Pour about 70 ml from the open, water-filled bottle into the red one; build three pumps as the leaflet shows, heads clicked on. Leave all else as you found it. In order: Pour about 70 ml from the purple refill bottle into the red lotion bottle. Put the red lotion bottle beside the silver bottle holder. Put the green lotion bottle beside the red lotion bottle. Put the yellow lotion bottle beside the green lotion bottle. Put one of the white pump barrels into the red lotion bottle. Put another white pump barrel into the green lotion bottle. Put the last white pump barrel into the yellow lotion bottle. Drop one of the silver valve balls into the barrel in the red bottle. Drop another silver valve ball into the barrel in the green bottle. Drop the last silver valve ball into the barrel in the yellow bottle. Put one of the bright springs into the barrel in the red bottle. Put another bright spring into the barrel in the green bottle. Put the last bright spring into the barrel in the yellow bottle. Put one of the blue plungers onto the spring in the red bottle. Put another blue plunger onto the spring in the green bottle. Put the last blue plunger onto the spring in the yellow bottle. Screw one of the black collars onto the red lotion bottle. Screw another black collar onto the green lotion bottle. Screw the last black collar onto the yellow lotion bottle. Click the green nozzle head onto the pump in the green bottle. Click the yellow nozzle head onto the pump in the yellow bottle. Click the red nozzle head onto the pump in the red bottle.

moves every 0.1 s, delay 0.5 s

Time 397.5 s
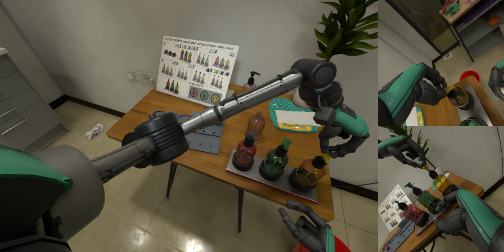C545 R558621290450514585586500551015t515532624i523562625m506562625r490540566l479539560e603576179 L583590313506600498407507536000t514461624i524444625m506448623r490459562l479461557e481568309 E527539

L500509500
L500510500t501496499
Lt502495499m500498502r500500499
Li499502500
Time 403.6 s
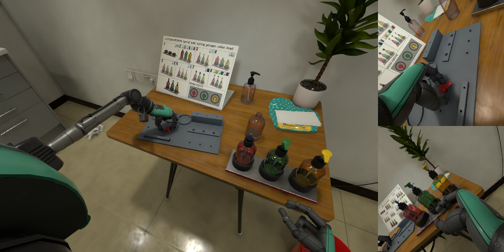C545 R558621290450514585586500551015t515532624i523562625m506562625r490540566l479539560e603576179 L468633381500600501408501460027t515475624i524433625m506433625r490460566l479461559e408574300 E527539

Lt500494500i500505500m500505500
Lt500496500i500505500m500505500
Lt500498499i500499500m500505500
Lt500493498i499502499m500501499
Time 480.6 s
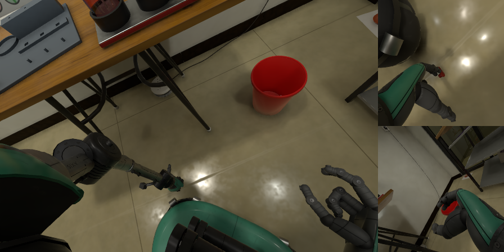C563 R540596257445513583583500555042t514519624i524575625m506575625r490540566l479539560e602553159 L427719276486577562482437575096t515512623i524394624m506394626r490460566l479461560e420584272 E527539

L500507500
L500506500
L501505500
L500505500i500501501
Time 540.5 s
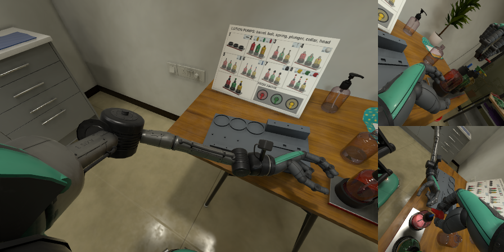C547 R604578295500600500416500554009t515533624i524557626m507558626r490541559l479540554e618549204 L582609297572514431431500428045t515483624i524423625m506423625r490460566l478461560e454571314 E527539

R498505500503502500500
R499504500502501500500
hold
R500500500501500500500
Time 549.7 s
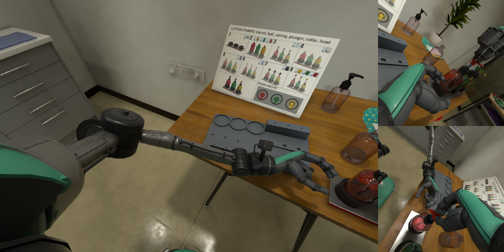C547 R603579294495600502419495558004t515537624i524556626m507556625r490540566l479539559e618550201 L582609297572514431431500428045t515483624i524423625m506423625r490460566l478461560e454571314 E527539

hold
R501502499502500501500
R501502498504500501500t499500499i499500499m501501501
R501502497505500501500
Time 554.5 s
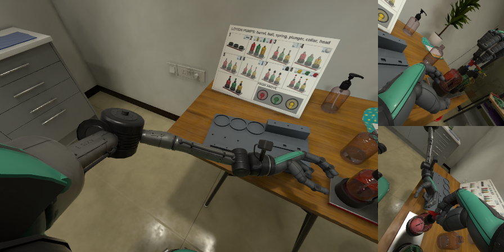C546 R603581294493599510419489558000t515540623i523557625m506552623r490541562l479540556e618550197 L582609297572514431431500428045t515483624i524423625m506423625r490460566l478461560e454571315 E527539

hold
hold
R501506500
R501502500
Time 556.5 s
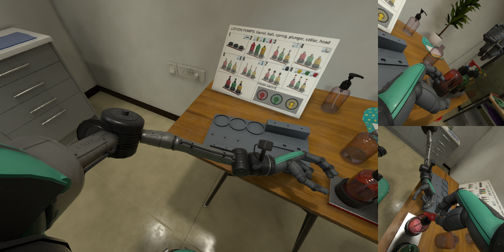C546 R603575294493599509419489558004t515537624i523556625m506556625r490540566l479539559e618548198 L582609297572514431431500428045t515483624i524423625m506423625r490460566l478461560e454571314 E527539

R507481497t500493500i500507500m500507500 L486489513t500507500i500493500m500493500
R509481496t500498500i500502500m500502500 L487489512t500502500i500498500m500499500
R509483495t500493500i500506500m500506500 L488490512t500507500i500494500m500494500
R509485495t500498500i500502500m500502500 L489491510t500502500i500499500m500498500
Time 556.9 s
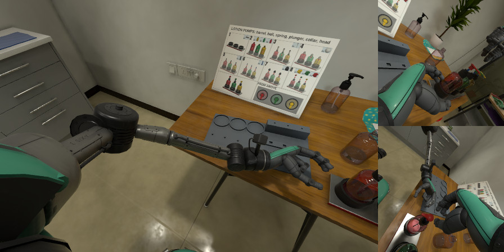C546 R604571294493599509419489558016t515532624i523562625m506562625r490540566l479539560e619547199 L578607301572514432431500428053t515487624i524419625m506419625r490460566l478461560e451568316 E527539

R509487496t500493500i500507500m500507500 L491492508t500507500i500493500m500493500
R507490497t501498500i500502500m500502500 L493494506t500502500i500498500m500498500
R503495498t501493500i500506500m500506500 L496497503t500507500i500494500m500494500
R501498499t500490500i500510500m500510500 L498499501t500510500i500490500m500490500
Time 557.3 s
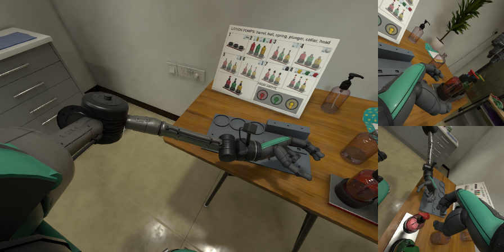C547 R607563292493599509419489558026t515526624i523568625m506568625r490540566l479539560e619546200 L573602306572514432431500428063t515492624i524414626m506414625r490460566l478461560e446562319 E527539

Rt500485500i500515500m500515500 Lt500513499i500489500m500486500
R500500500t500483500i500517500m500517500 Lt500509499
Rt500482500i500514500m500517500 Li500496499
Rt500484499i500516499m500517500
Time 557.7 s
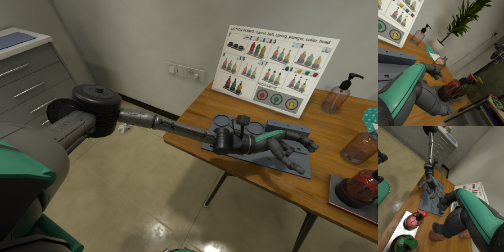C546 R610558291493599509419489558037t515521624i523573625m507573625r490540566l479539560e619544200 L569600309572514432431500428074t515498624i524409626m506408625r490460566l478461560e443558320 E527539

Rt500488498i500512499m500512500
hold
hold
hold
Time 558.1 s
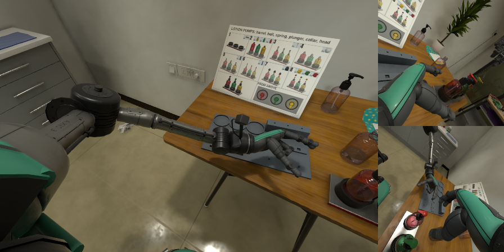C546 R610558290493599509419489558073t515503625i523591626m507591625r490540566l479539560e619544200 L569599309571514431431500428096t515511623i524398626m506394625r490460566l478461560e443558320 E527539

hold
hold
hold
hold
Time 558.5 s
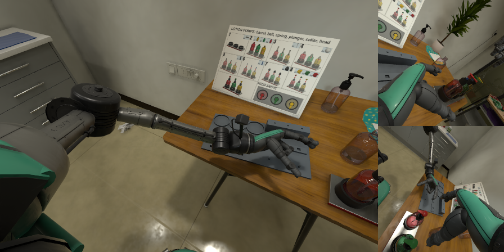C546 R610558290493599509419489558096t515489623i523605625m507606625r490540566l479539560e619544200 L569599309571514431431500428096t515512623i524394624m506394625r490460566l478461560e443558320 E527539

hold
hold
hold
hold
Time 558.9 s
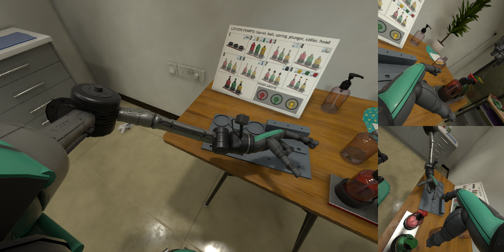C546 R610558290493599509419489558096t515488623i523605625m507606625r490540566l479539560e619544200 L569599309571514431431500428096t515512623i524394624m506394625r490460566l478461560e443558320 E527539

hold
hold
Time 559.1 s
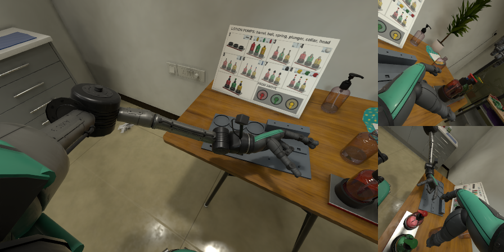C546 R610558290493599509419489558096t515488623i523605625m507606625r490540566l479539560e619544200 L569599309571514431431500428096t515512623i524394624m506394625r490460566l478461560e443558320 E527539

hold
hold
hold
hold
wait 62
done
